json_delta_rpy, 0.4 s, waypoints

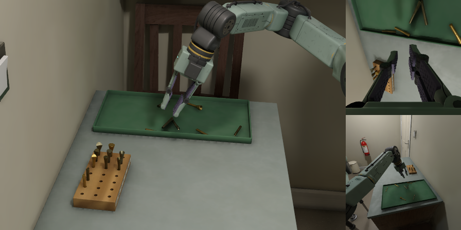R 699 -18 103, 40 11 -91, -92 -1 -40, 22. Base. Camera 635 1270 790, 4 -87 -49, -100 -7 4

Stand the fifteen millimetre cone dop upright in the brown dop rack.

{"arm": {"position": {"x": -19.0, "y": -48.7, "z": -1.2}, "rotation": {"roll": 2.5, "pitch": 11.8, "yaw": -22.2}}, "base": {"forward": 0.1, "left": -0.1, "turn_left": 0.0}}
